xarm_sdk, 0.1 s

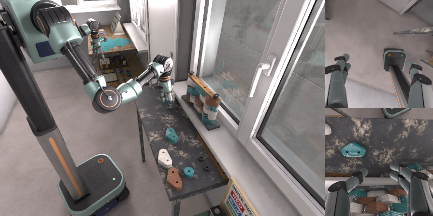R 446 -419 160, 10 -3 -99, 32 95 0, 50, tips 0 -34 145, 12 33 146, -12 33 147. L 424 326 176, 0 0 -100, 0 -100 0, 126, tips 0 75 145, 12 -74 147, -12 -74 147. Base. Camera -112 -1030 782, 51 59 -62, 76 -65 0
right.set_servo_cartesian([446.4, -419.0, 159.9, 179.9, 6.2, 161.4])
right.set_gripper_position(336)
right.move_thumb(0.0, -34.0, 145.0)
right.move_index(11.5, 32.8, 146.5)
right.move_middle(-11.5, 33.0, 146.9)
left.set_servo_cartesian([424.4, 326.4, 176.5, 179.9, 0.0, 0.0])
left.set_gripper_position(850)
left.move_thumb(0.0, 75.1, 145.4)
left.move_index(11.5, -74.1, 146.5)
left.move_middle(-11.5, -74.1, 146.5)
base.move(0.0, 0.0, 0.0)

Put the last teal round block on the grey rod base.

right.set_servo_cartesian([428.7, -457.8, 150.1, 179.0, 5.9, 152.3])
right.set_gripper_position(338)
right.move_thumb(0.0, -34.2, 145.1)
right.move_index(11.5, 32.3, 146.6)
right.move_middle(-11.5, 32.4, 146.4)
left.set_servo_cartesian([424.1, 326.3, 176.7, 179.9, 0.0, 0.0])
base.move(0.0, 0.1, 0.0)
